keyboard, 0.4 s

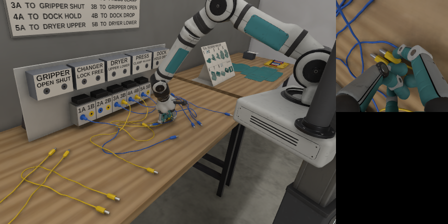R 60 572 1096, 28 86 42, -88 41 -25, 31, tips 0 28 99, 15 -5 147, 16 22 108, -9 12 147, 14 5 118. Base. Camera 593, 4 45 89, 100 -9 0

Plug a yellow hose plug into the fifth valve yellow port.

> x5 index -20 7 -15 ring 14 -17 -16
